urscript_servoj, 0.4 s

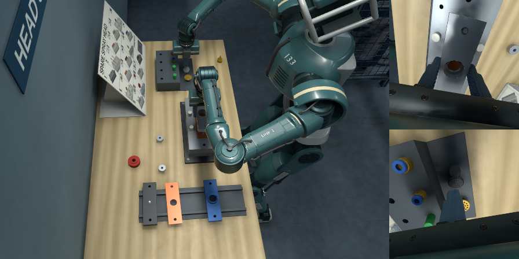R joints 84 50 -98 101 -96 79 -45, 461 -238 61, 0 0 -100, -99 -11 0, 0. L joints 81 32 -84 114 83 -94 -3, 386 86 125, 0 0 -100, 99 11 0, 48. Torso joints 440. Base. Camera 452 875 1179, -3 -56 -83, -100 -2 5
servoj([1.4694, 0.8780, -1.7081, 1.7608, -1.6761, 1.3729, -0.7834]) # right
rq_move(255) # right
servoj([1.4193, 0.5643, -1.4725, 1.9933, 1.4573, -1.6397, -0.0462]) # left
rq_move(144) # left
set_torso([0.440])
set_base([0.000, 0.000, 0.0000])

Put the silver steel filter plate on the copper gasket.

servoj([1.4695, 0.8767, -1.7084, 1.7615, -1.6770, 1.3735, -0.7811]) # right
rq_move(254) # right
servoj([1.4079, 0.5784, -1.4726, 1.9851, 1.4529, -1.6279, -0.0597]) # left
rq_move(167) # left
set_base([0.000, 0.000, -0.0001])
